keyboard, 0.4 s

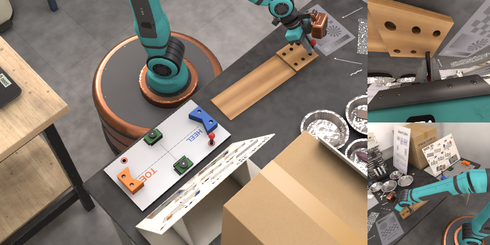R 396 1475 1170, 55 80 -25, 42 0 91, 10. Camera 1528, -3 86 51, 100 4 0

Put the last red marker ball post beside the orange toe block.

> a55 r33 s35 e7 x10
